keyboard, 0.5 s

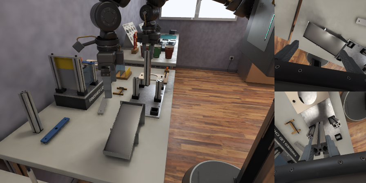R 58 238 842, 0 100 0, 90 0 -43, 30. L -86 234 480, 0 100 0, -1 0 100, 110. Base. Camera 1301, 0 47 88, 100 -1 0

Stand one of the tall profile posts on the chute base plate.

R> d21 f29 s112 q8 x30
